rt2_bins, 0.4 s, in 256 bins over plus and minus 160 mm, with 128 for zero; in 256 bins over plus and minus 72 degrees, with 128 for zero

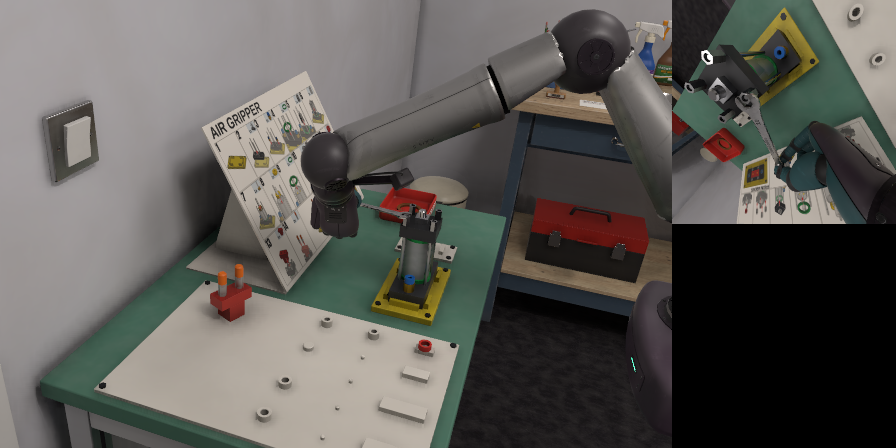R 623 -73 122, 20 -97 -16, -8 15 -99, 0, tips 15 41 124, 16 53 125, 6 45 63, -10 43 56, -22 42 51. Base. Camera 344 881 588, 27 -85 -46, -94 -33 6

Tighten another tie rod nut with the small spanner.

0 137 131 147 127 121 132 255 128 128 128 128 128 128 128 128 128 128 128 128 128 128 128 128 128 128
